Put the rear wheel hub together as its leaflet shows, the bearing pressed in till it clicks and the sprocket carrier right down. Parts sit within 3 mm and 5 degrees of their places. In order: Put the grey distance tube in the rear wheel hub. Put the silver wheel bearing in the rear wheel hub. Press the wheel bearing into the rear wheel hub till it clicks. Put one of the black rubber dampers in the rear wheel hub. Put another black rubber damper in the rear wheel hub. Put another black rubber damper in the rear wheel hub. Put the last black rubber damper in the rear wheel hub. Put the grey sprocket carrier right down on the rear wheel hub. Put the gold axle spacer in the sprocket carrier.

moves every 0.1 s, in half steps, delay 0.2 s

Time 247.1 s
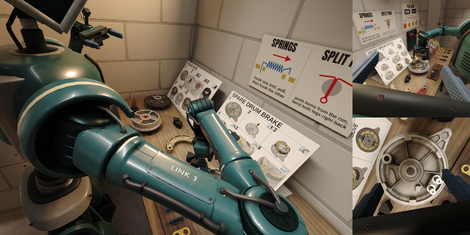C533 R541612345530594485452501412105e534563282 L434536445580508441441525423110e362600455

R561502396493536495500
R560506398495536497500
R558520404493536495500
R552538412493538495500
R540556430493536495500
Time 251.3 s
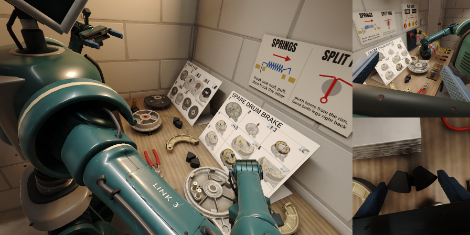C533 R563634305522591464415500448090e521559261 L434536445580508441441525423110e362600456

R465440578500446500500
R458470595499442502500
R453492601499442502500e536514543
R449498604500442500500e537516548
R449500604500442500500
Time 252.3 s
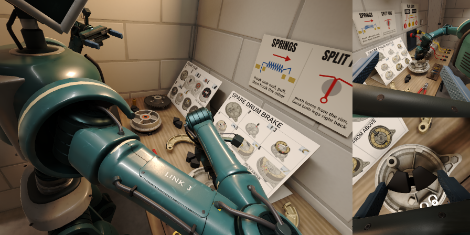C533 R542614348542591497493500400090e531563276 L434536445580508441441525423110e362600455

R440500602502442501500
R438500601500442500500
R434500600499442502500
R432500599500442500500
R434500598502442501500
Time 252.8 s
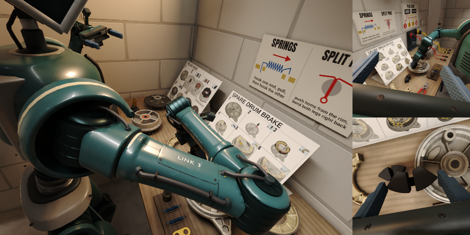C533 R526615376538591518545500410090e538568297 L434536445580508441441525423110e362600455

R433500595502442501500e500500580
R429498594502442501500
R425498592500442500500
R424498591500442500500
R422498589502442501500
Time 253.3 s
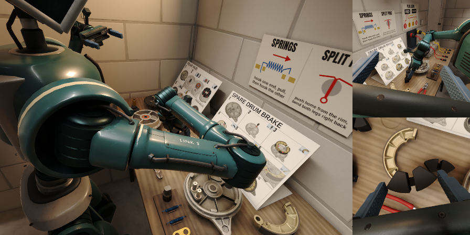C533 R508615401523591534584500445090e538570320 L434536445580508441441525423110e362600455

R422500589502440501500
R423500588502440501500
R424500586499442502500
R426500585499444502500
R429506580502446501500
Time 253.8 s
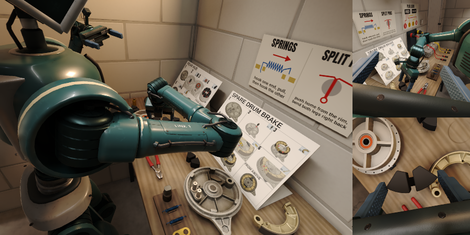C533 R487615425502591541600500496090e533570342 L434536445580508441441525423110e362600455

R439512569502452501500
R462528544502470501500
R485542518502488501500
R499542502
R501528498500500500500
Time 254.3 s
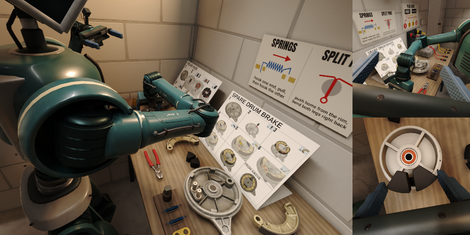C533 R470618443484591537592500539090e522571359 L434536445580508441441525423110e362600455

R503514500
hold
hold
hold
R502504501511500505500
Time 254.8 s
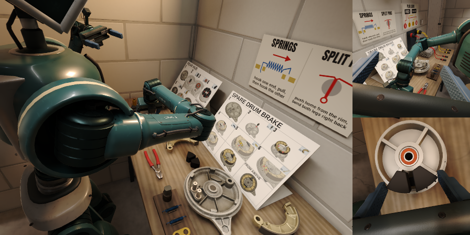C533 R470624443484591538592500540090e521574359 L434536445580508441441525423110e362600455

R502508501520502509500
R504512498519502508500e516520467
R502510497513500506500
R500508497
R502506497
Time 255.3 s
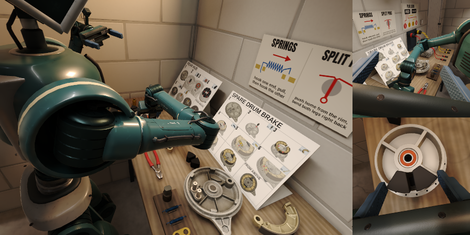C533 R470626443480586548592500539090e524577354 L434536445580508441441525423110e362600455

R502502497
R502504497
R498504499497500498500
R498506499493500495500
R497510500486500495500
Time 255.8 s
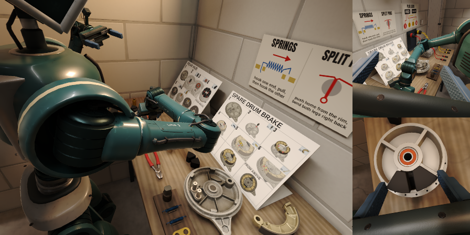C533 R471627443478584549592501539090e524579352 L434536445580508441441525423110e362600455

R499512502482500495500
R499518502483500493500
R499522502487500494500
R500518500
R500512500
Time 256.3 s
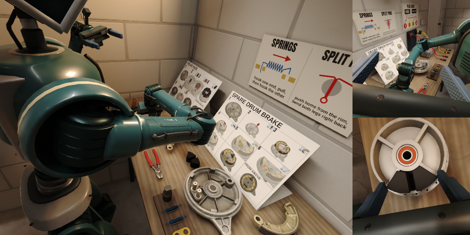C533 R470629444483590539592500539090e522576357 L434536445580508441441525423110e362600455

hold
hold
hold
R498500499500500500514
R500500500500500500512
R500500500
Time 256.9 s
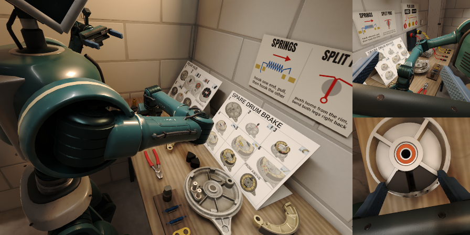C533 R470632444484591538592500539090e520577358 L434536445580508441441525423110e362600455

hold
hold
hold
R500474500500502500500
R500444500
R500412500500504500500
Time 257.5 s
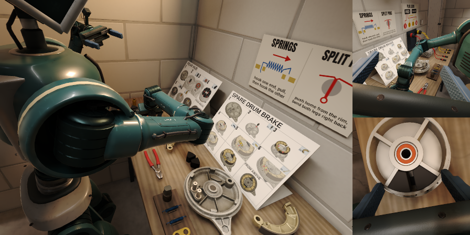C533 R470631444484591538592500539102e520577358 L434536445580508441441525423110e362600455

R499392502500506500500
R500380503500506500500
R503376500500506500500 L503500502
R517378490500510500500 L517506514494500501500
R535382478500518500500 L537514531487500501493
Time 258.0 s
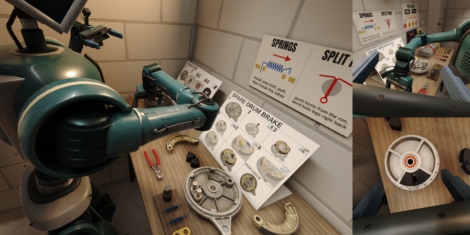C533 R470605444485591539594500535102e522566360 L434536445580508441441525423110e362600455

R563402463497528500500 L563528547480502503500
R585426452497536500500 L587540554477502505489
R602456442500542500500 L610554548476504510500
R609480435500544500500 L623564533479506512495
R613494430500544500500 L634574514483508517500
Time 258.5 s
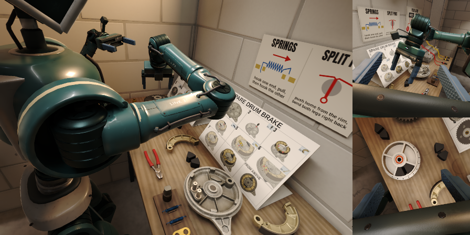C533 R485580436494591541599500513102e528551354 L449543455579502439439511421099e366600457

R611498429500544500500 L641582494488510521495e588504521
R611502429500546500500 L644588472495512524500e603506514
R611504429498544499500 L641592453502514526495e607504507
R613502430498544499500 L635596434506516529500e609498501
R613500430500544500500 L629600422513518531495e609494494
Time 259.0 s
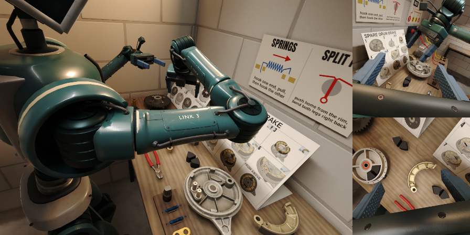C533 R514578418511591540596501472102e538550331 L485564454572508431431492428085e385600462

R613500430500546500500 L616604413522518531500e609488488
R613502430498546499500 L603610409530518531495
R607500436498542499500 L588614410537518531500
R599500440500538500500 L576618417542520530496
R578500452500530500500 L560618429549520527500
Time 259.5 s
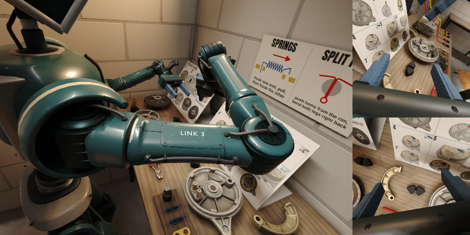C533 R544579399526591532577500436102e541551311 L516591433553538424423483438074e414598460

R556500466500522500500 L546618445555518526495
R527498482498512499500 L534610470559516524500
R509498494 L525598488559516520500
L517574504550514516500
L509546511537510509500
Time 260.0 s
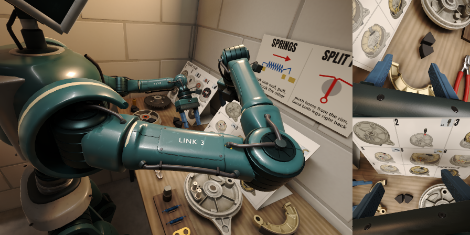C533 R560578390532591526563500422102e540551303 L529621418528579445417491445065e436590453

L505504511521504505500
L501472498509500501503
L499468467
L494484432500500500495
L494498405e510520473
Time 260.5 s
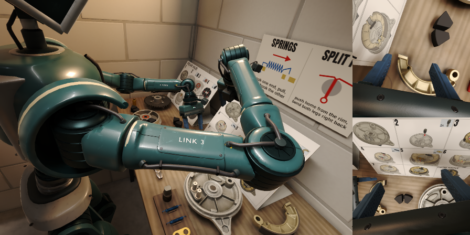C533 R560578390532591526563500422102e540551303 L531625419520591464414499449068e444584449

L493506395
L493510402
L496514416
L496522446
L497528476
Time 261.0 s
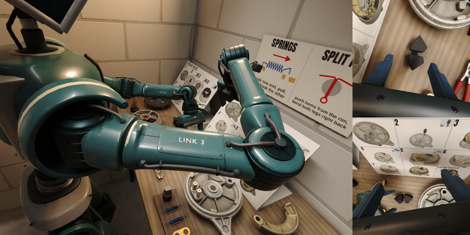C533 R560578390532591526563500422102e540551303 L529626395520591464414499449063e447588443

L499520494
L500508500
hold
hold
L502518501500500500496
L502536501500502500494
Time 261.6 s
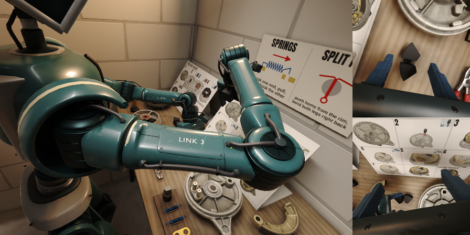C533 R560578390532591526563500422102e540551303 L529630390520591464414499449063e448590439

L503548500
L503546500
L502542501
L500532500
L498518499
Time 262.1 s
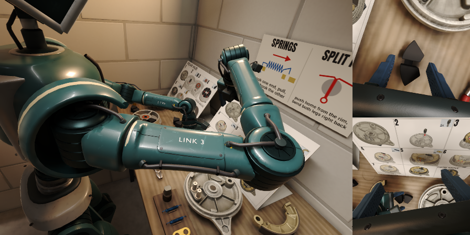C533 R560578390532591526563500422102e540551303 L529639390519591463413498450057e447593438

hold
hold
L502498501500500500467
hold
hold
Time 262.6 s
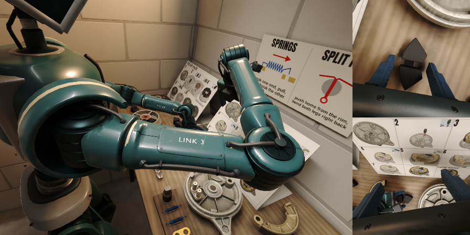C533 R560578390532591526563500422102e540551303 L529643390519591464413498450057e447594437

hold
hold
hold
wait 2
L498478499
L498452499500496500500
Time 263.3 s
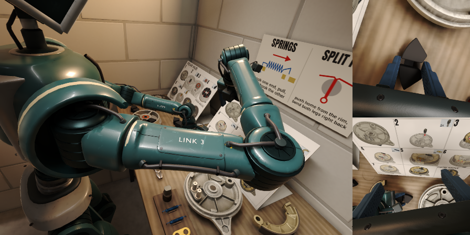C533 R560578390532591526563500422102e540551303 L529643390519591464413498450038e447594437

L500422500500494500500e504480515
L497406505500490500500e505476518
R500500500 L485398521500482500500
L469404537500474500500
L448428556499464502500
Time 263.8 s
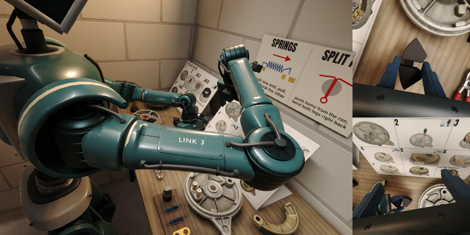C533 R560578390532591526563500422102e540551303 L529629391521591464416499446038e448590440

L433456575499458502500
L423482585499454502500
L419496590499452502500e408522557
L419502590499452502500
R500500500 L419504590500454500500
